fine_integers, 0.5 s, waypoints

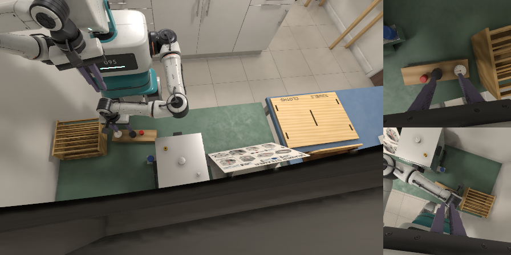R 302 -20 501, 8 4 -100, 15 -99 -3, 12. L 301 -44 108, -1 1 -100, -16 -99 -1, 62. Base. Camera 723 187 1056, -37 14 -92, 18 98 8
30199,-1968,50078,-30957,-2313,-1324,1206,30069,-4390,10783,-31215,2457,114,6222,0,0,0

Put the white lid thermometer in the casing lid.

30198,-1962,50082,-30944,-2311,-1328,1206,29611,-9019,9736,-31303,2457,-36,6522,-4,0,0
